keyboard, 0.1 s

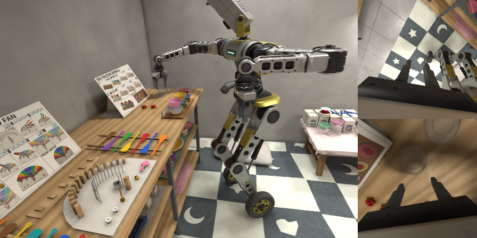R -179 469 1606, 0 100 -1, 74 0 67, 68. L 226 386 786, 0 100 0, -10 0 100, 32. Base. Camera 552, -4 43 90, 100 9 0

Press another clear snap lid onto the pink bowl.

R> a8 f4 w8
